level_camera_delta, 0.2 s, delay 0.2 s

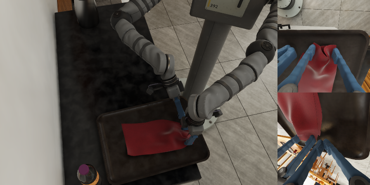R 189 929 465, 36 80 -48, -4 53 85, 0. L 205 940 377, -1 100 0, 9 0 -100, 50. Camera 1865, 0 85 53, 100 0 0

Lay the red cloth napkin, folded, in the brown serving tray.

R500500500500500500500 L501506497499500499490
